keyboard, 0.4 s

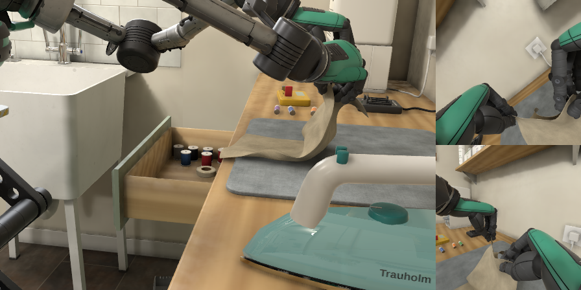R 190 147 801, 13 68 72, 85 -45 28, 0, tips 17 39 126, 22 53 126, 3 50 127, -13 47 122, -28 49 109. L 234 133 898, 40 91 6, -91 40 10, 0, tips 14 -41 125, 23 -50 126, 4 -48 126, -12 -47 122, -28 -49 109. Camera 471, 1 31 95, 100 -3 0

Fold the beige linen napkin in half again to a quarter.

R> a29 f23 w9 k4 q2 l13 L> a28 f22 w11 k2 q2 l12
